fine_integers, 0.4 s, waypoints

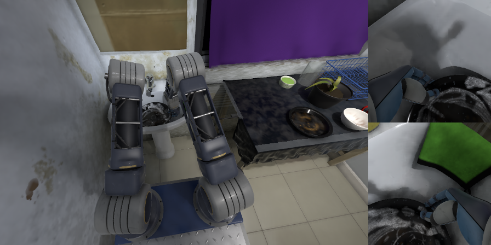R 756 -7 743, 27 58 -77, 1 -80 -60, 4, tips 13 32 104, 18 49 105, 4 50 105, -10 49 102. L 756 205 742, 27 -58 -77, -1 -80 60, 6, tips 13 -31 103, 17 -49 105, 4 -50 105, -10 -50 102. Camera 136 -10 1462, 59 -8 -81, -14 -99 0
75569,-714,74282,-24820,1003,-3463,440,1324,3249,10361,1773,4879,10502,358,5017,10491,-1032,4943,10223,75600,20516,74191,24814,966,3491,571,1286,-3121,10321,1749,-4932,10457,371,-4972,10498,-1028,-4981,10246

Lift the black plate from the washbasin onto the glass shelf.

75567,-716,74296,-24819,1000,-3460,706,1242,2742,10504,1773,5142,10566,359,4253,10546,-1033,4229,10241,75593,20508,74239,24816,969,3493,813,1289,-2867,10352,1747,-5012,10442,371,-4311,10503,-1027,-4254,10242
